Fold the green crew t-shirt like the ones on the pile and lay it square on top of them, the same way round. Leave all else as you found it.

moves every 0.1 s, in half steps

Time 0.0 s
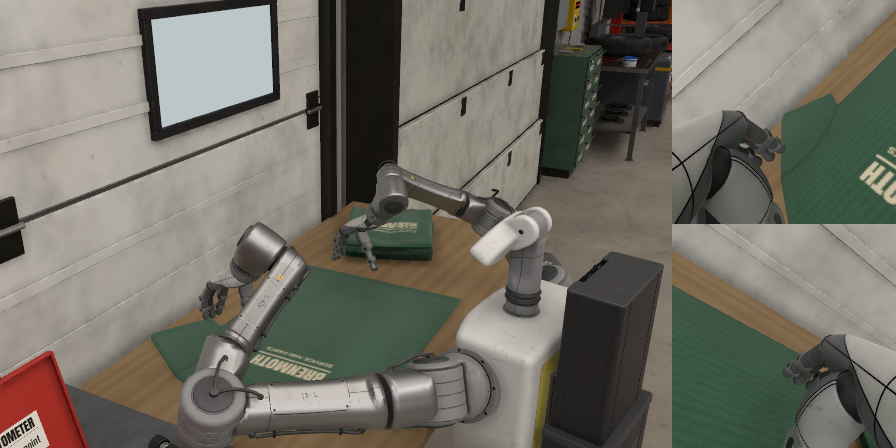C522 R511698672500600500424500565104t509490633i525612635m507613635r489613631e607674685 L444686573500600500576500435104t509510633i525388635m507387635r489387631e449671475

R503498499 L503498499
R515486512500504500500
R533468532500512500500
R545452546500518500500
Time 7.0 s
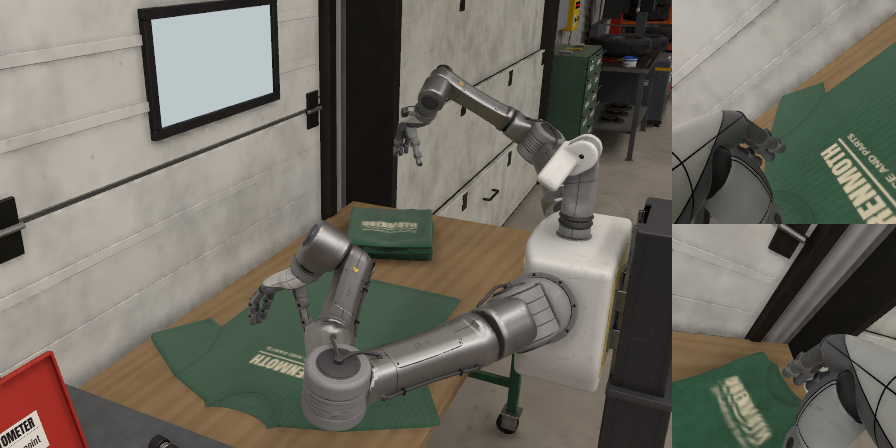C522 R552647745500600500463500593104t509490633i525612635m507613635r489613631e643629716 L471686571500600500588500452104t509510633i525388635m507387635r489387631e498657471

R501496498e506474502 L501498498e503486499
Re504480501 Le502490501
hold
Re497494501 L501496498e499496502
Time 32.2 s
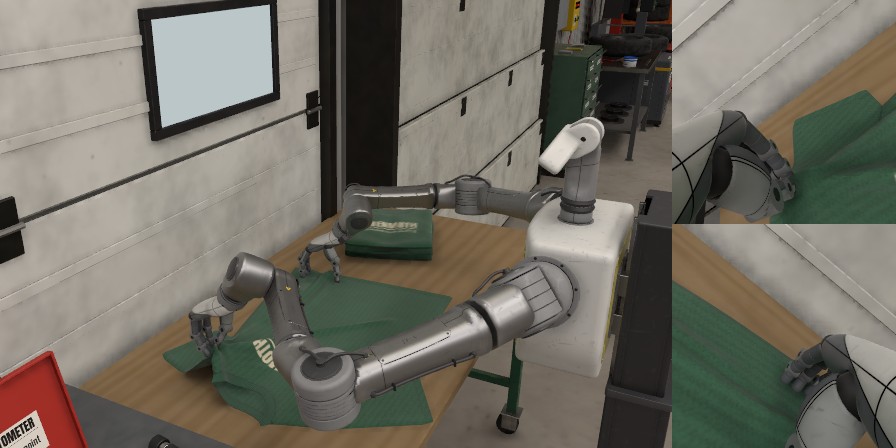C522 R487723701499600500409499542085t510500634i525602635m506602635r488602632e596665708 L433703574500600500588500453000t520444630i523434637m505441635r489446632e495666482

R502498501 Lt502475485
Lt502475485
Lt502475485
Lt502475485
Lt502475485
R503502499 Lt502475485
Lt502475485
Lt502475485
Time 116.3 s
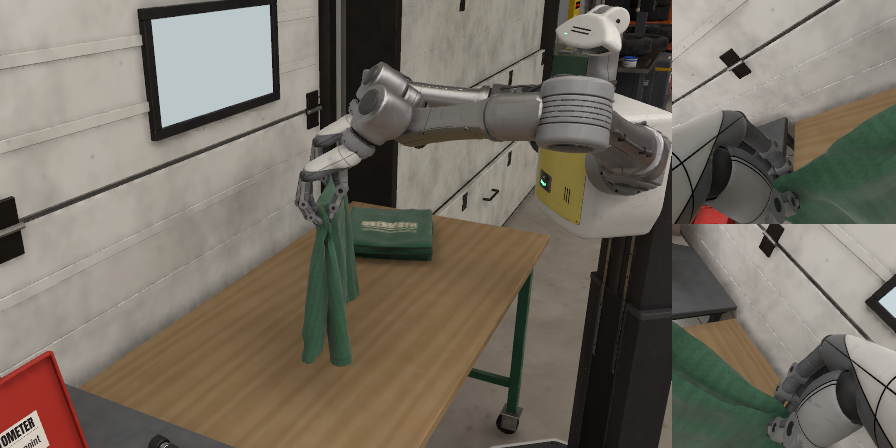C522 R498621612501600500400501507006t517540634i525561635m507562635r489557632e530588699 L492621557500600500600500492005t517457633i525437635m507435635r488441631e586559497

R531498475500518500500t502517494e500454460 L496496477502518501500t501488495m500506498
R529496474500518500500t502517494e501454462 L495496479501516503500t501488495
R527496474500516500500t502517494e504454461 L494498481499516502500t501488496
R526496476500516500500t502517494e506454462 L496496482499516502500t501488496
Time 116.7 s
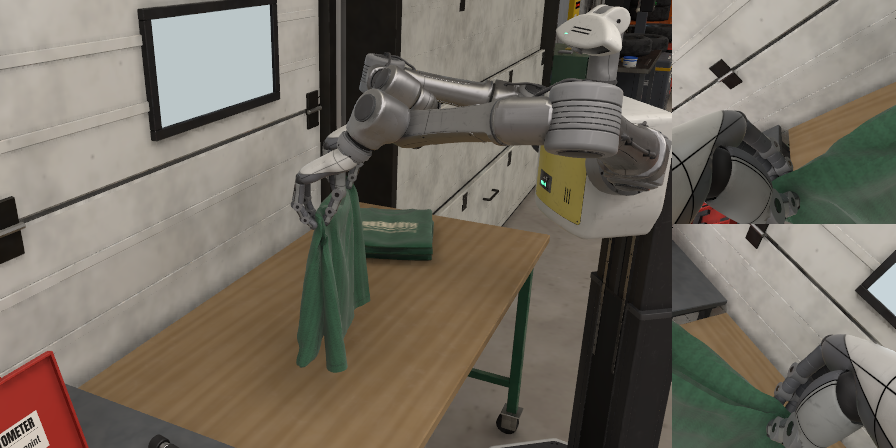C522 R503621606500600500402500520006t517540634i525561635m507562635r489557632e530578691 L491621552500600500598500480005t517458633i525437635m507435635r488441631e589560495

R525496479500514500500t502517494e508454462 L497496484500516500500t501488496
R522494481500514500500t502517494e508458467 L499498487500514500500t501488496m499505498
R521496482500512500500t502517494e507468464 L498498489500512500500t501488495
R518498485500512500500t502517494e507474470 L497498490500512500500t501488495
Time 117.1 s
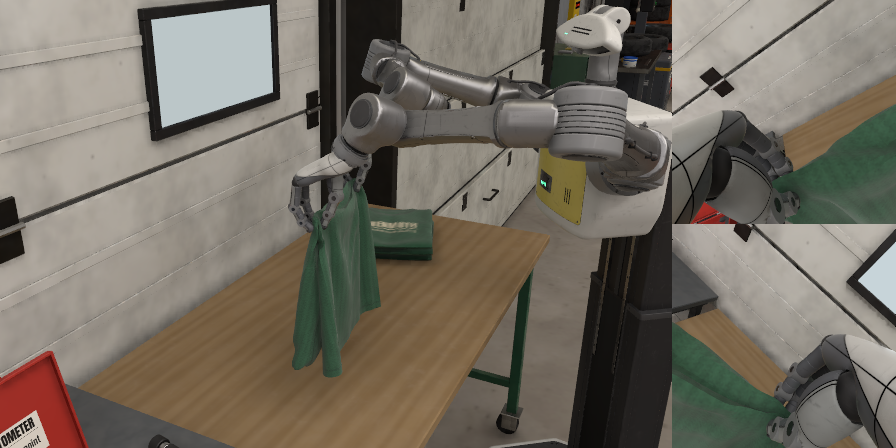C522 R507620601500600500404500529006t517540634i525561635m507562635r489557632e532569684 L490621548500600500595500470005t517457633i525437635m506435635r488441631e590561493

R518496487500510500500t502517494e507478470 L496496492500510500500t501488495
R516496487500510500500t502517494e506482472 L498498495500510500500t501488496
R513496488500508500500t502517494e507480475 L500498496500508500500t501488496
R511498493500506500500t502517494e507482481 L499498497500506500500t501488496
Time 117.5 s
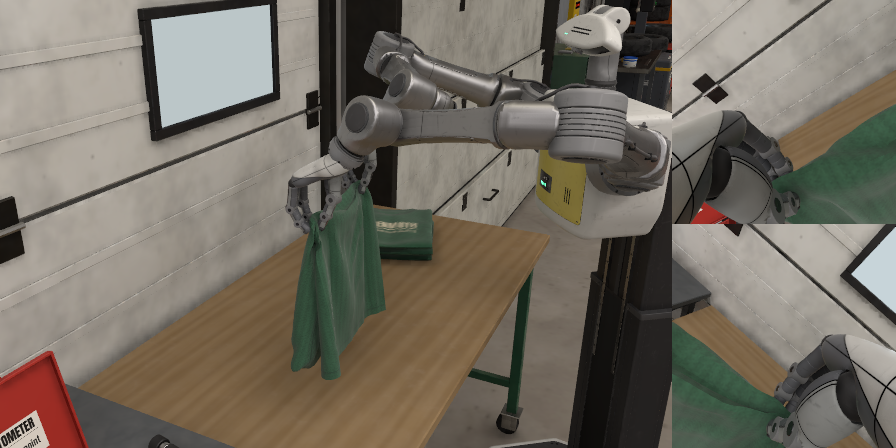C522 R509620598500600501406500535006t517540634i525561635m507562635r489557632e533564679 L489621547500600500593500464005t517458633i525437635m506435635r488441631e590562493

R507498498t502517494 Lt501488496
Rt502517494 Lt501488496
Rt502517494 Lt501488495
Rt502517494 Lt501488495
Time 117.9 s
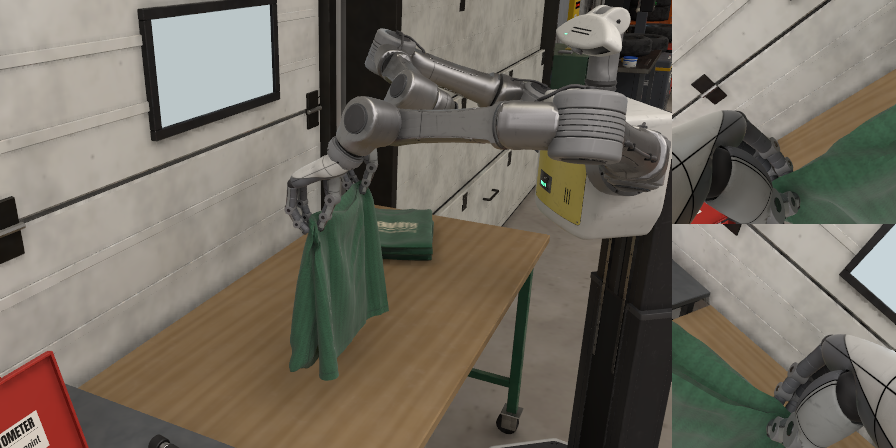C522 R510620598500600501407500536006t517540634i525561635m507562635r489557632e534562678 L489621547500600500593500463005t517457633i525437635m506435635r488441631e590562493

Rt502517494 Lt501488495
Rt502517494 Lt501488496
R503498503t502517494 L505496504t501488496
R502498505t502517494 Lt501488496
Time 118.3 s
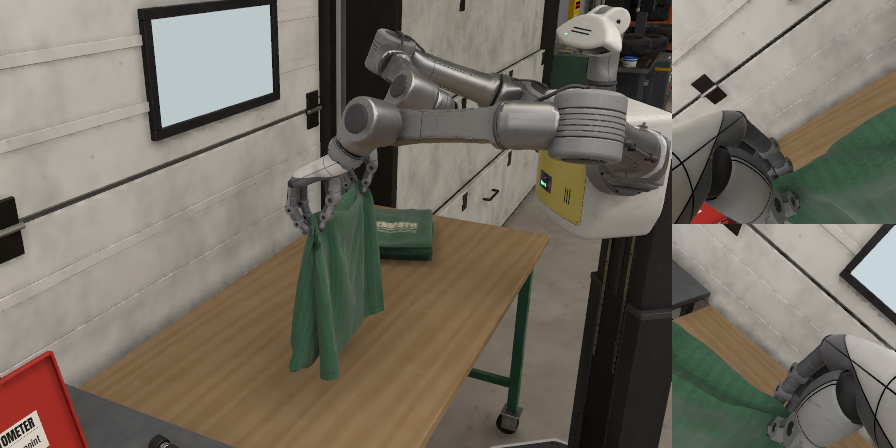C522 R510620598500600501407500536006t517540634i525561635m507562635r489557632e534562678 L489621547500600500593500463005t517458633i525437635m506435635r488441631e590562493

Rt502517494 Lt501488496
Rt502517494 L502498505t501488495
Rt502517494 Lt501488495
Rt502517494 L503498503t501488495
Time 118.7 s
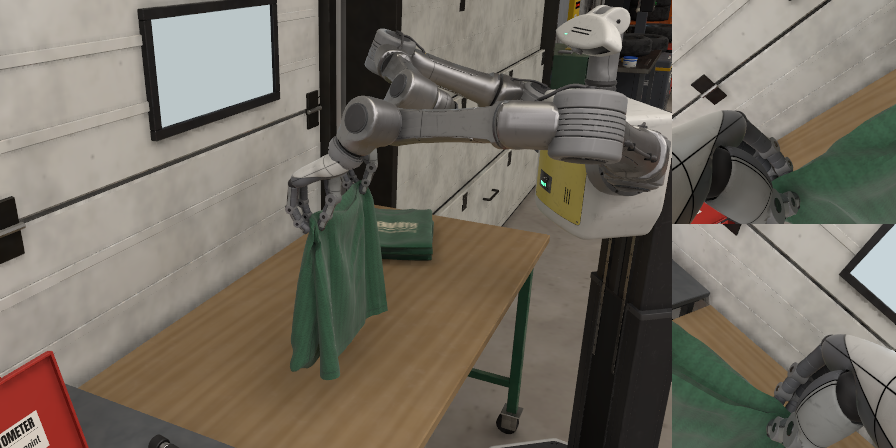C522 R510620598500600501407500536006t517540634i525561635m507562635r489557632e534562678 L489621547500600500593500463005t517458633i525437635m506435635r488441631e590562493

Rt502517494 Lt501488496
Rt502517494 Lt501488496
Rt502517494 Lt501488496
Rt502517494 Lt501487496
Rt502517494 Lt501488496
Rt502517494 Lt501488495 B500500499
Rt502517494 Lt501488495 B500499494
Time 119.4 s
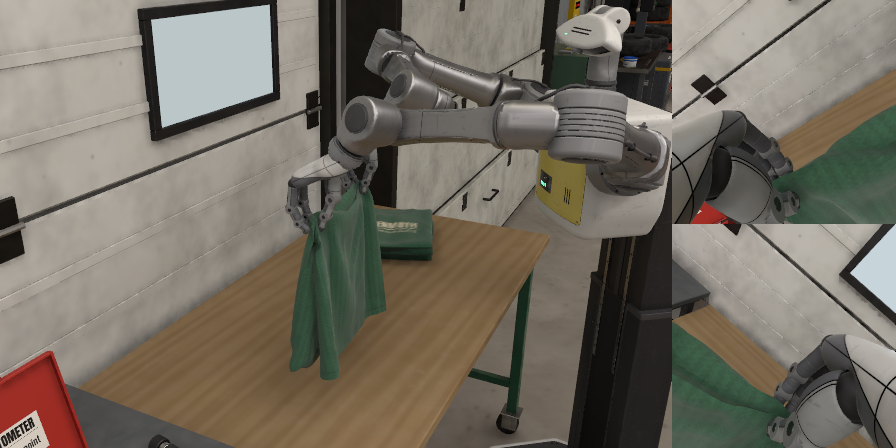C522 R510620598500600501407500536006t517540634i525561635m507562635r489557632e534562678 L489621547500600500593500463005t517457633i525437635m506435635r488441631e590562493

Rt502517494 Lt501488495 B501498487
Rt502517494 Lt501487496 B501498479
R502498507t502517494 Lt501488496 B501497470
Rt502517494 Lt501488496 B501496462
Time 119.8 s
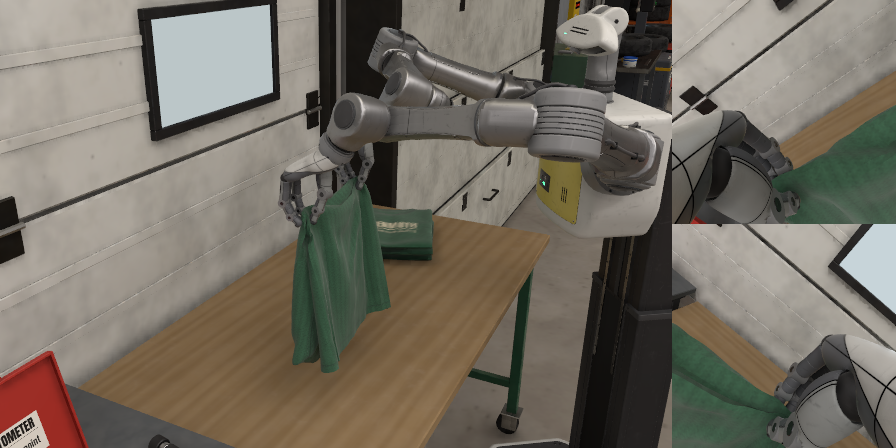C522 R508620607500600501409500541006t517540634i525561635m507562635r489557632e537562686 L484621557500600501591500458005t517457633i525437635m506435635r488441631e582562498

Rt502517494 Lt501488495 B502495455
Rt502517494 Lt501488495 B502494449
Rt502517494 Lt501488495 B502493442
Rt502517494 Lt501488496 B503493436
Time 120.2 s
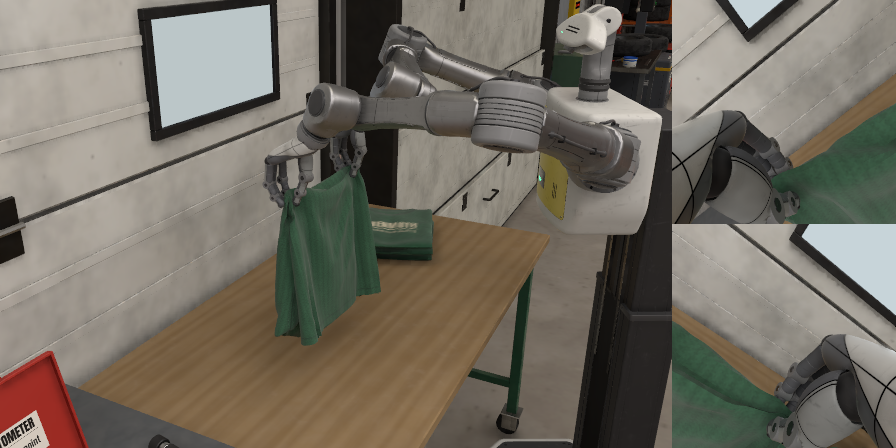C522 R506620627500600501415500552006t517540634i525561635m507562635r489557632e545562705 L476621581500600501585500447005t517457633i525437635m506435635r488441631e563562512

Rt502517494 Lt501488496 B503492430
Rt502517494 Lt501488496 B503491425
Rt502517494 Lt501488495 B503491421
Rt502516494 Lt501488495 B503491418
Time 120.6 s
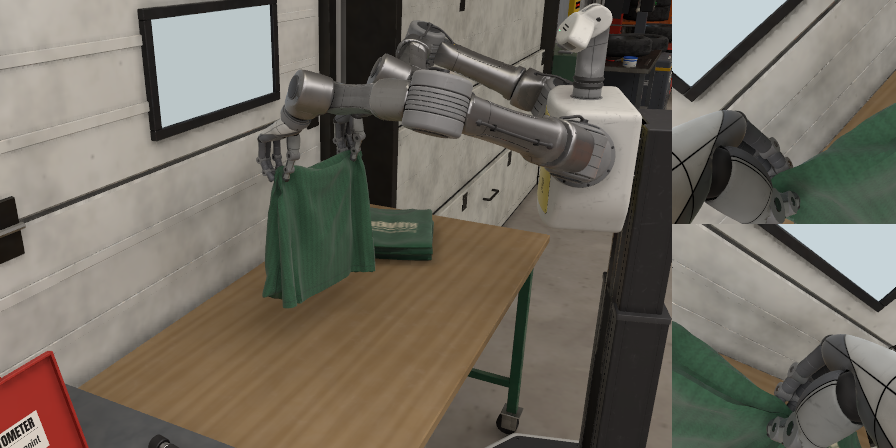C522 R508620666501600500429500571006t517540634i525561635m507562635r489557632e563562730 L468621627500600500570500429005t517457633i525437635m506435635r488441631e539562538

Rt502516494 L506496502499500502500t501488495 B503491415
Rt502516494 Lt501488496 B503490414
Rt501516494 Lt501488496 B503490412
Rt501516494 Lt501488496 B503490412
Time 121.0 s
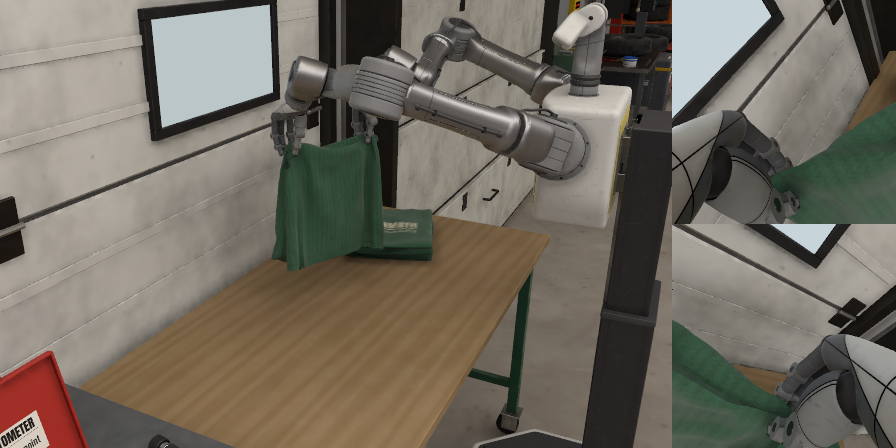C522 R521620705501600500449500586005t517540634i525561635m507562635r489557632e589562753 L473621677500600500551500414005t517457633i525437635m506435635r488441631e519562573

Rt501516494 Lt501488496 B503490413
Rt501516494 Lt501488496 B503490414
Rt501516494 Lt501488495 B503490416
Rt501516494 Lt501488495 B503491419
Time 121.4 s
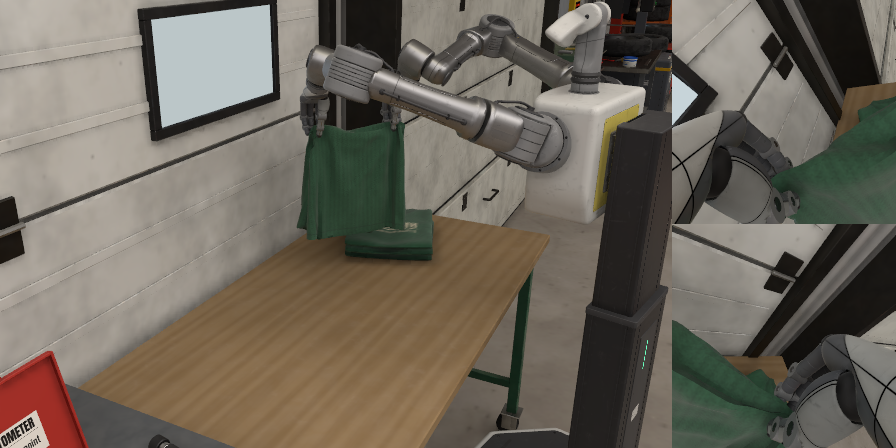C522 R540620736501600500469500595005t517540634i525561635m507562635r489557632e620562769 L487621719500600500531500405005t517457633i525437635m506435635r488441631e509562612

Rt501516494 Lt501488495 B503491423
Rt501516494 Lt501488496 B502492428
Rt501516494 Lt501488496 B502493433
Rt501516494 Lt501488496 B502493438
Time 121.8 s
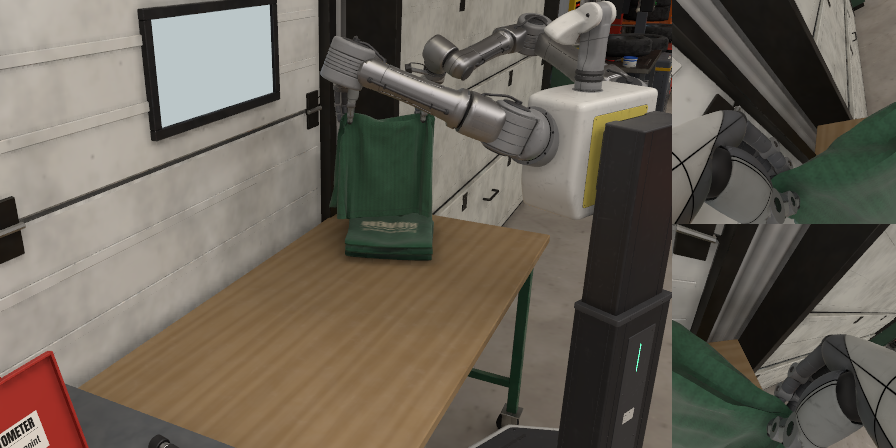C522 R567620764501600500492500600005t517540634i525561635m507562635r489557632e650562777 L512621761500600500507500400005t517457633i525437635m506435635r488441631e507562646

Rt501516494 Lt501488495 B503494444
Rt501516494 Lt501488495 B502494451
Rt501516494 Lt501488495 B502495459
Rt501516494 Lt501488496 B501496466
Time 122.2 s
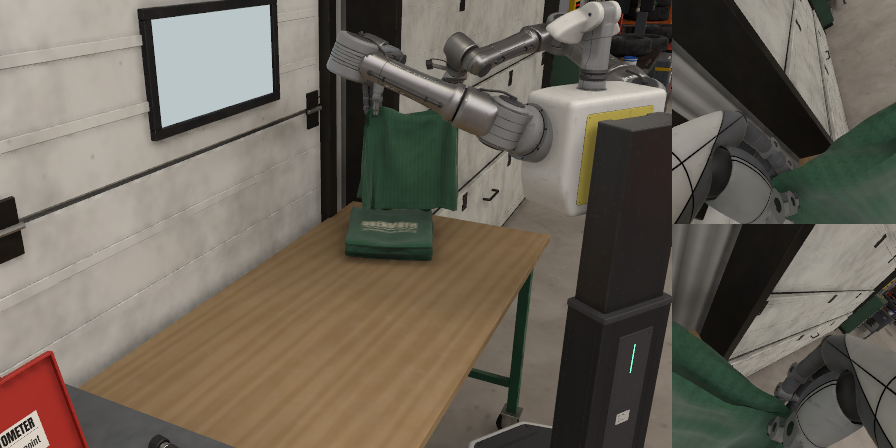C522 R585620776501600500505500600005t517540634i525561635m507562635r489557632e671562778 L530621781500600500494500400005t517457633i525437635m506435635r488441631e511562670

Rt501516494 Lt501488496 B501498474
Rt501516494 Lt501488496 B501498482
Rt501516494 Lt501488496 B501499490
Rt501516494 Lt501488495
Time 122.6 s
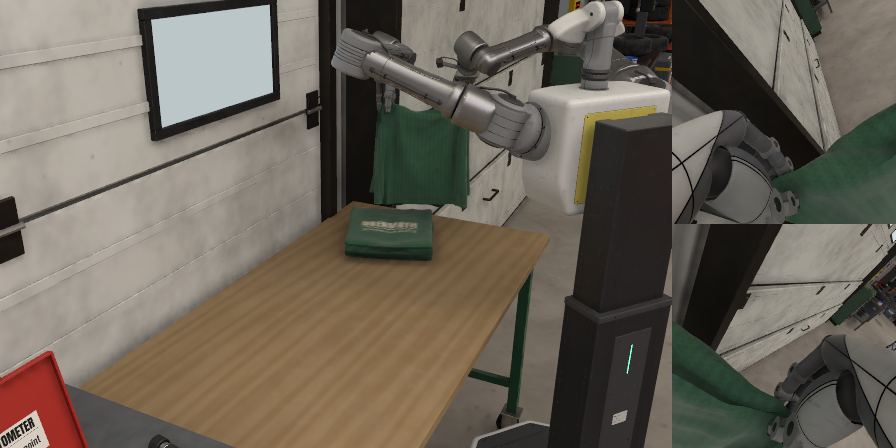C522 R596620782500600500512500599005t517540634i525561635m507562635r489557632e679562778 L541620790500600500487500401005t517457633i525437635m506435635r488441631e513562679

Rt501516494 Lt501488495
Rt501516494 Lt501488495
Rt501516494 Lt501488496
Rt501516494 Lt501488496
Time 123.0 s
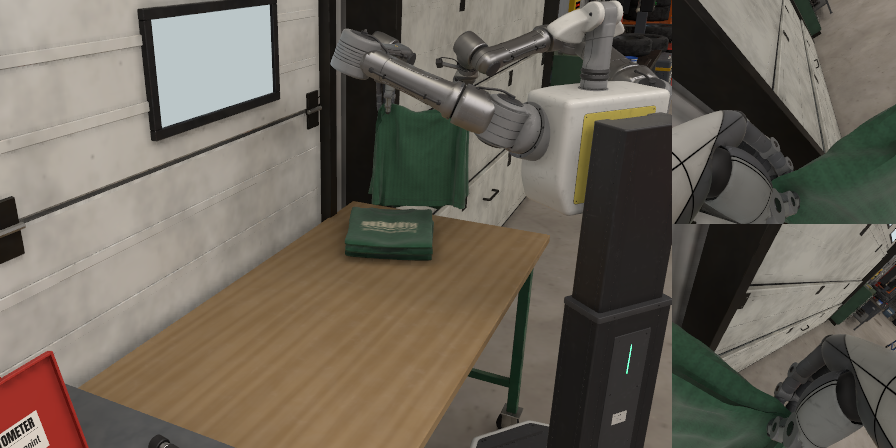C522 R595620782501600500513500599005t517540634i525561635m507562635r489557632e679562778 L541621790500600501487501401005t517457633i525437635m506435635r488441631e513562679

Rt501516494 Lt501488496
Rt501516494 L503498499t501488496
Rt501516494 Lt501488495
Rt501516494 Lt501488495
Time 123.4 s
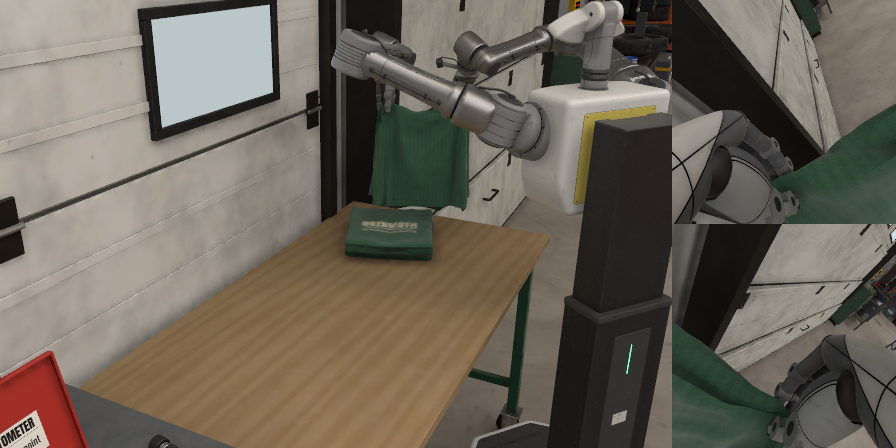C522 R595620782501600500513500599005t517540634i525561635m507562635r489557632e679562778 L541621790500600500487500401005t517457633i525437635m506435635r488441631e513562679

Rt501516494 Lt501488495
Rt501516494 Lt501488496
Rt501516494 Lt501488496
Rt501516494 Lt501488496
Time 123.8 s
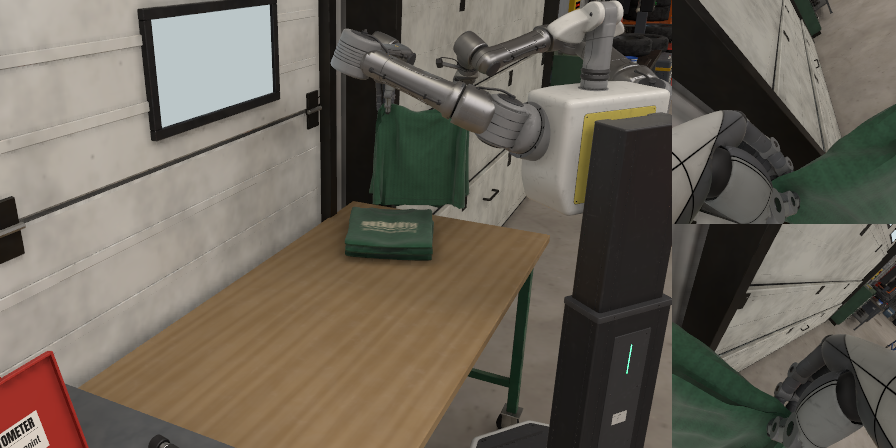C522 R595620782501600500512500599005t517540634i525561635m507562635r489557632e679562778 L540621790500600500487500401005t517457633i525437635m506435635r488441631e513562679

Rt501516494 Lt501488496
Rt501516494 Lt501488495
Rt501516494 Lt501488495
Rt501516494 Lt501488495
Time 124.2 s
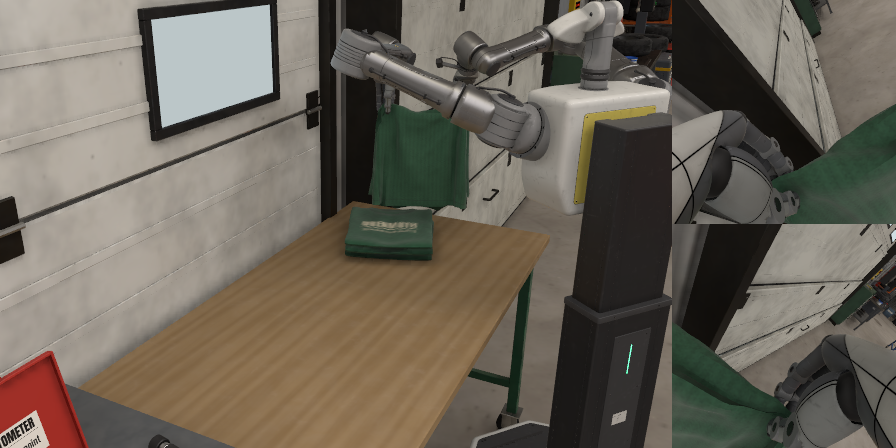C522 R595620782501600500513500599005t517540634i525561635m507562635r489557632e679562778 L540621790500600500487500401005t517457633i525437635m506435635r488441631e513562679

Rt501516494 Lt501488496
Rt501516494 Lt501488496
Rt501516494 Lt501488496
Rt501516494 Lt501488496
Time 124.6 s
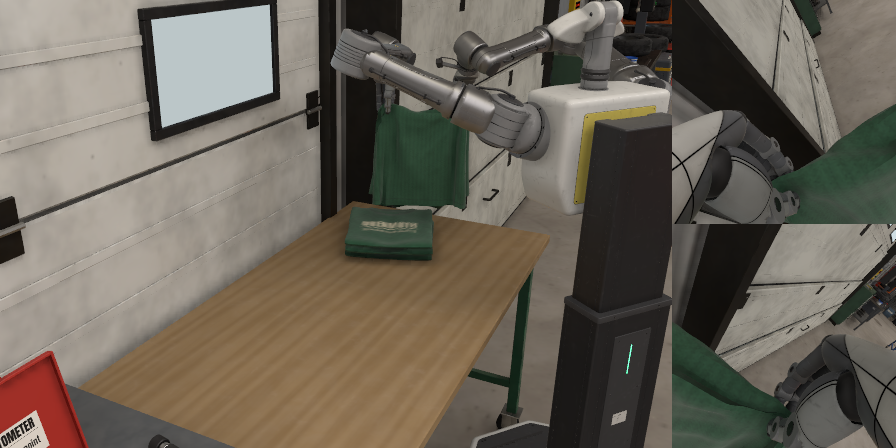C522 R595620782501600500512500599005t517540634i525561635m507562635r489557632e679562778 L540621790500600500487500401005t517457633i525437635m506435635r488441631e513562679

Rt501516494 Lt501488495
Rt501516494 Lt501488495
Rt501516494 Lt501488495
Rt501516494 Lt501488496
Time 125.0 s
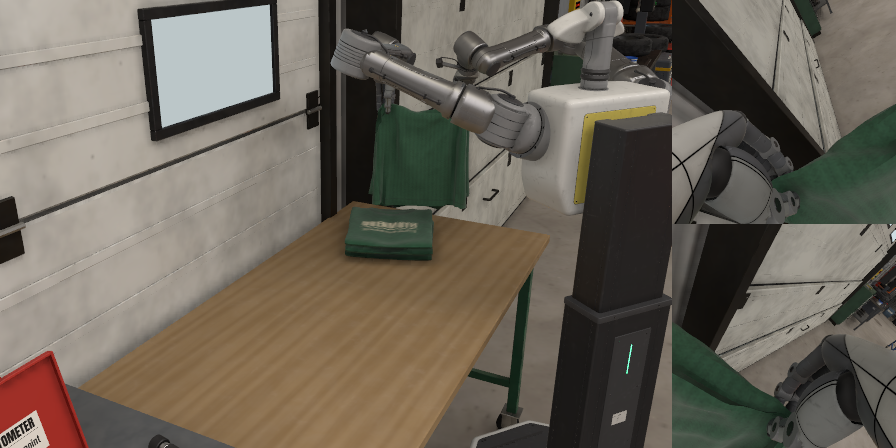C522 R595620782501600500512500599005t517540634i525561635m507562635r489557632e679562778 L540621790500600500487500401005t517457633i525437635m506435635r488441631e513562679

Rt501516494 Lt501488496
Rt501516494 Lt501488496
Rt501516494 Lt501488496
Rt501516494 Lt501488495
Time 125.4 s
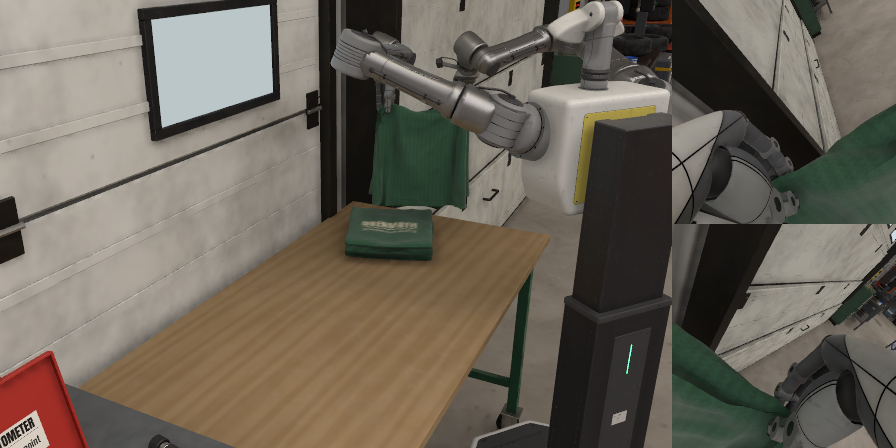C522 R595620782501600500512500599005t517540634i525561635m507562635r489557632e679562778 L540621790500600500487500401005t517457633i525437635m506435635r488441631e513562679

Rt501516494 Lt501488495
Rt501516494 Lt501488495
Rt501516494 Lt501488496
Rt501516494 Lt501488496
Rt501516494 Lt501488496
Rt501516494 Lt501488495
Rt501516494 Lt501488495
Rt501516494 Lt501488495
R500498506t501516494e498500499 L501498503t501488496
R496500516t501516494e499494497 L499496508500498500500t501488496
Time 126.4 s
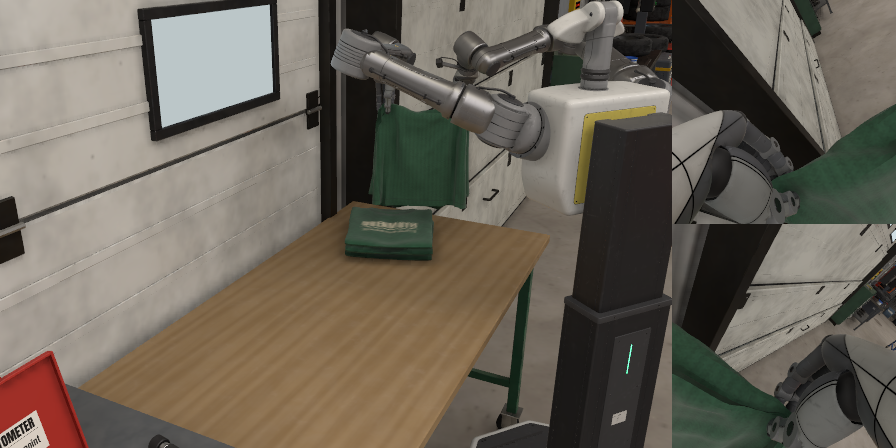C522 R595620782501600500513500599005t517540634i525561635m507562635r489557632e679562778 L540621790500600501487500401005t517457633i525437635m506435635r488441631e513562679

R494500521t501516494e496484492 L496498518t501488496
R491500524501500503500t501516494e496488494 L491498524t501488496
R490498528t501516494 L487500529t501488495
R488498532t501516494 L486500533t501488495
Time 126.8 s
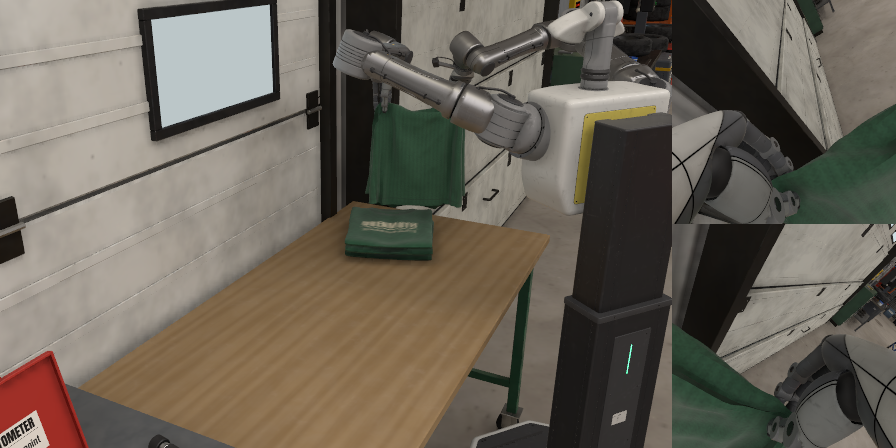C522 R593621787500600500512500599005t517540634i525561635m507562635r489557632e678560777 L538621794500600500488500401005t517457633i525437635m506435635r488441631e514563683

R487500536t501516494 L486500537t501488495
R485502539t501516494 L485500539t501488496
R487504542t501516494 L485502541t501488496
R486504544t501516494 L486504544t501488496
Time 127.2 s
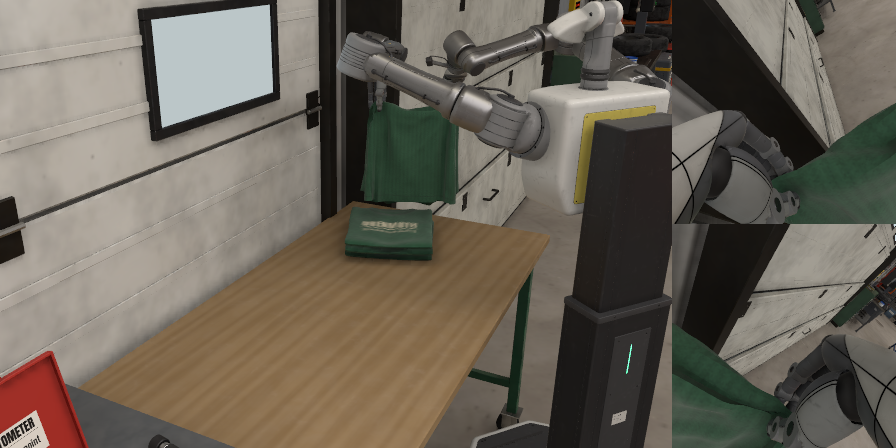C522 R589621796500600500512500599005t517540634i525561635m507562635r489557632e676562777 L534622804500600500488500401005t517457633i525437635m506435635r488441631e517566690

R483504545t501516494 L487504546t501488496
R483504547t501516494 L487504546t501488495
R483508545t501516494 L485506546t501488495e531518554
R483510545t501516494 L485508546t501488495
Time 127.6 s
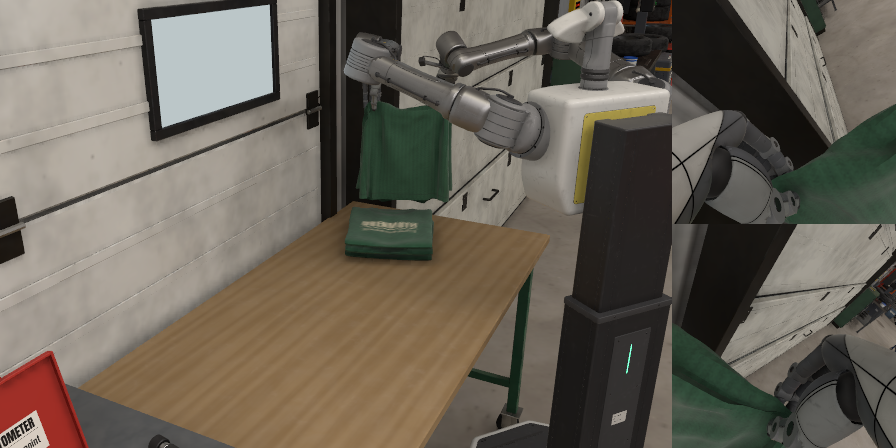C522 R585623806500600500512500599005t517540634i525561635m507562635r489557632e672566777 L530624814501600500488500401005t517457633i525437635m506435635r488441631e521570700

R485510546t501516494 L486508544t501488496
R486512544t501516494 L485510539t501488496
R489514541t501516494 L486512537t501488496
R490514539t501516494 L487516536t501488496
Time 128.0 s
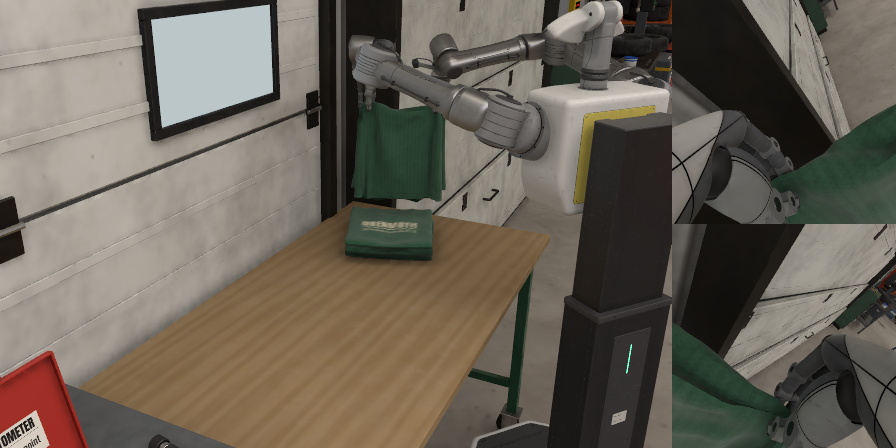C522 R581626816500600500512500599005t517540634i525561635m507562635r489557632e668570777 L527626823501600500488500401005t517457633i525437635m506435635r488441631e528575709

R489516534t501516494 L491516535t501488495
R492516533t501516494 L492516533t501488495
R494516528t501516494 L493514530t501488495
R495514524t501516494 L495512524t501488496
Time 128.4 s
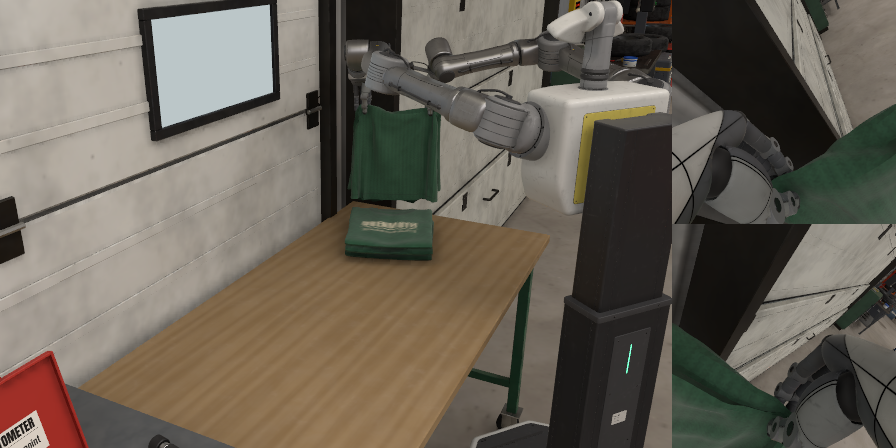C522 R579630823500600500512500599005t517540634i525561635m507562635r489557632e664574777 L524630831501600500488500401005t517457633i525437635m506435635r488441631e536581719

R497512518t501516494 L497508518t501488496
R499508515t501516494 L500510511t501488496
R501502509t501516494 Lt501488495
Rt501516494 Lt501488495
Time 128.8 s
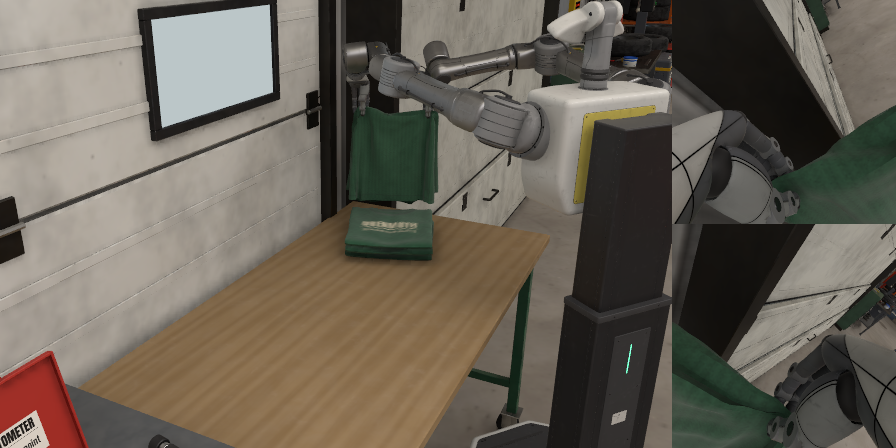C522 R578632827500600500512500599005t517540634i525561635m507562635r489557632e663577777 L523633835501600500488500401005t517457633i525437635m506435635r488441631e544584725

R503498497500500500500t501516494 L505496491t501488495
Rt501516494 L505496491499500502500t501488496
Rt501516494 Lt501488496
Rt501516494 Lt501488496
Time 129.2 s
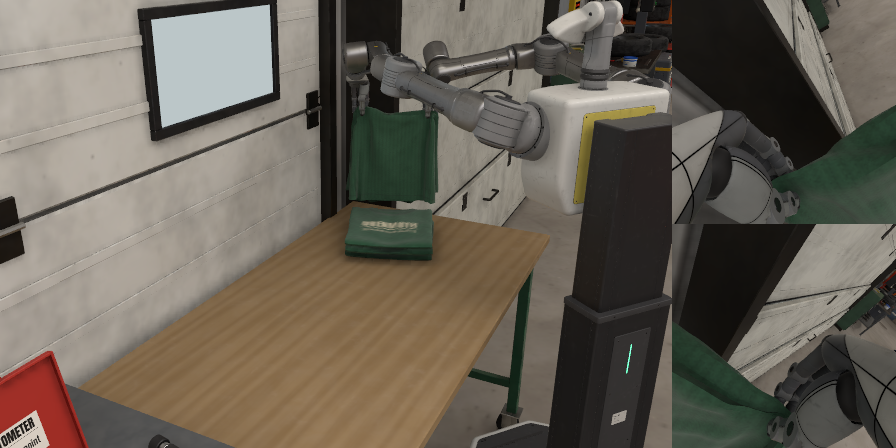C522 R578632827500600500512500599005t517540634i525561635m507562635r489557632e663577777 L522632835500600500488500401005t517457633i525437635m506435635r488441631e546585726

Rt501516494 L508498490t501488496
R503496497t501516494 Lt501488495
Rt501516494 Lt501488495
Rt501516494 Lt501488495
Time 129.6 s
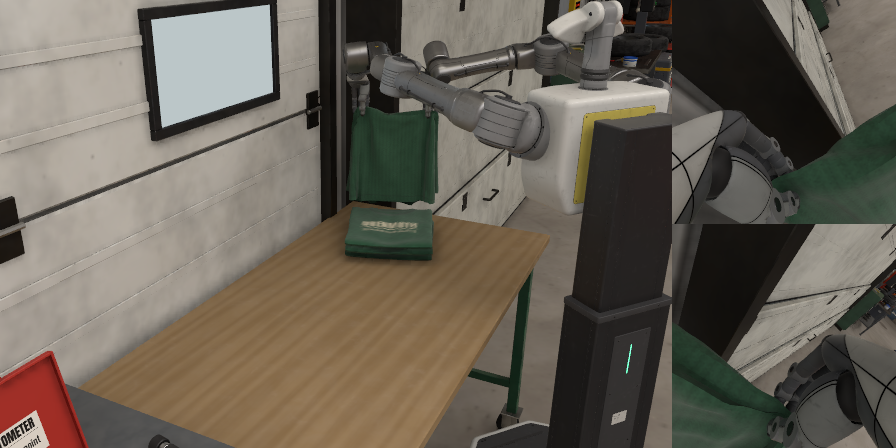C522 R578632827500600500512500599005t517540634i525561635m507562635r489557632e663577777 L523632835500600500488500401005t517457633i525437635m506435635r488441631e545584726

R503496497t501516494 Lt501488496
Rt501516494 Lt501488496
Rt501516494 Lt501488496
Rt501516494 Lt501488496
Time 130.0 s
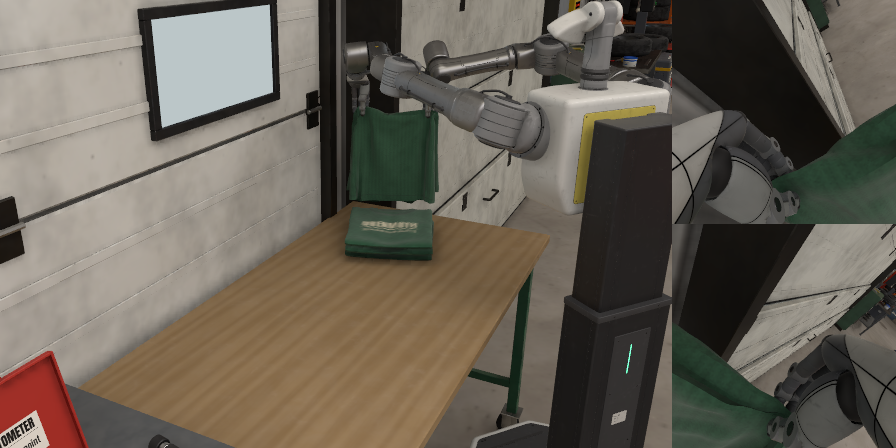C522 R578632827500600500512500599005t517540634i525561635m507562635r489557632e663577777 L523632835500600500488500401005t517457633i525437635m506435635r488441631e545584726

Rt501516494 Lt501488495
Rt501516494 Lt501488495
Rt501516494 Lt501488495
Rt501516494 Lt501488496
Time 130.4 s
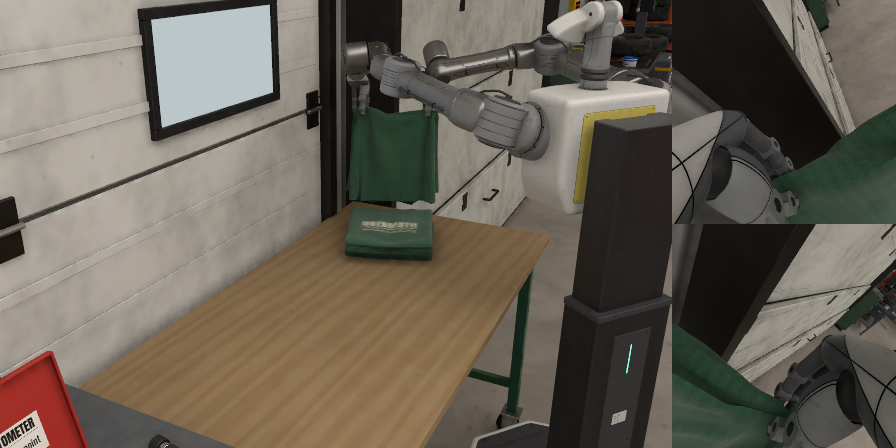C522 R578632827500600500512500599005t517540634i525561635m507562635r489557632e663577777 L523632835500600500488500401005t517457633i525437635m506435635r488441631e545584726

Rt501516494 Lt501488496
Rt501516494 Lt501488496
Rt501516494 Lt501488496
Rt501516494 Lt501488495
